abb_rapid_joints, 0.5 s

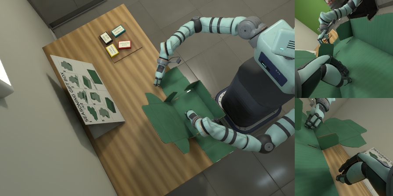R joints 45 60 -11 95 94 -58 2, 641 -280 911, 34 25 -91, 74 53 42, 7, tips 12 28 105, 18 48 105, 3 48 105. L joints 86 29 -45 70 114 -91 -8, 595 -20 895, 0 1 -100, -8 100 1, 8, tips 13 -28 105, 18 -49 106, 3 -48 105. Torso joints 152. Base. Camera 869 200 2190, -10 -33 -94, -86 51 -9
T_ROB_R: MoveAbsJ [45.2,59.6,-11.3,94.7,94.3,-58.5,1.6], vmax, fine, tool0;
T_ROB_R: g_MoveTo 7.4;
T_ROB_R: Set_thumb [12.4,27.6,105.3];
T_ROB_R: Set_index [17.7,47.5,105.4];
T_ROB_R: Set_middle [3.1,47.8,105.1];
T_ROB_L: MoveAbsJ [85.7,28.7,-44.8,69.8,114.4,-90.8,-7.8], vmax, fine, tool0;
T_ROB_L: g_MoveTo 8.4;
T_ROB_L: Set_thumb [12.6,-27.6,104.9];
T_ROB_L: Set_index [17.9,-49.3,105.6];
T_ROB_L: Set_middle [2.9,-47.8,105.0];
Set_torso [152.2];
Set_base [0.0,0.0,0.0];

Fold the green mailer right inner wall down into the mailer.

T_ROB_R: MoveAbsJ [20.1,59.1,9.6,106.6,113.3,-54.8,-20.2], vmax, fine, tool0;
T_ROB_R: g_MoveTo 5.0;
T_ROB_R: Set_thumb [12.4,29.6,104.3];
T_ROB_R: Set_index [17.6,47.6,104.7];
T_ROB_R: Set_middle [3.1,47.7,105.1];
T_ROB_L: MoveAbsJ [84.9,28.3,-45.0,69.3,113.6,-90.3,-8.6], vmax, fine, tool0;
T_ROB_L: g_MoveTo 0.0;
T_ROB_L: Set_thumb [13.0,-33.2,103.9];
T_ROB_L: Set_index [17.8,-50.8,105.8];
T_ROB_L: Set_middle [2.9,-47.9,105.0];
Set_torso [150.6];
